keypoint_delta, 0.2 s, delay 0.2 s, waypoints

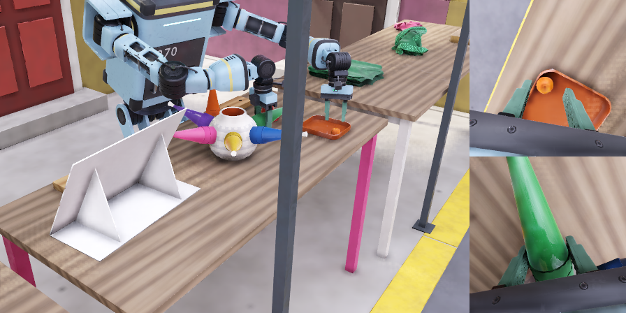R 107 701 1618, 4 100 3, 51 0 -86, 56. L 382 714 1692, 1 98 -19, -92 8 38, 50. Base. Camera 797, 0 46 89, 100 0 0

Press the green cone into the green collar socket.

R501500499486500519510500477 L502504500507499497493501503 B500501500
